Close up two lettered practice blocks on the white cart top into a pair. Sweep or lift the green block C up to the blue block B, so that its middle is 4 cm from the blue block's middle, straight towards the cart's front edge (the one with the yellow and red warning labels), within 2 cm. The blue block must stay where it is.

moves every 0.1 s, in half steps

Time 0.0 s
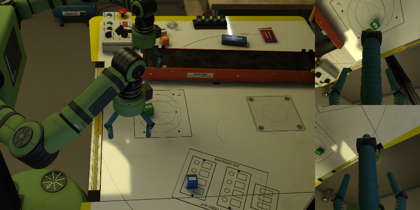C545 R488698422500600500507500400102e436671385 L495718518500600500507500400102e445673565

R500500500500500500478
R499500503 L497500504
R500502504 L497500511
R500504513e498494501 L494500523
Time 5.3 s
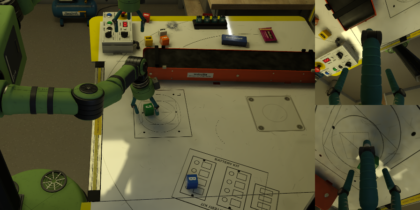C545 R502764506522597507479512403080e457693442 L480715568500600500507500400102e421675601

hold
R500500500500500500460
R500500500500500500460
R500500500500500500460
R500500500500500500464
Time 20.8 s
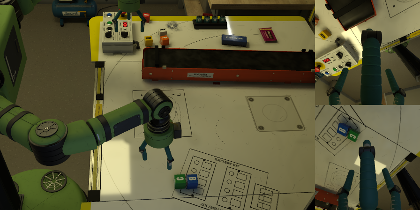C545 R511731424509600501456504410080e443677392 L480715568500600500507500400102e421675601

done
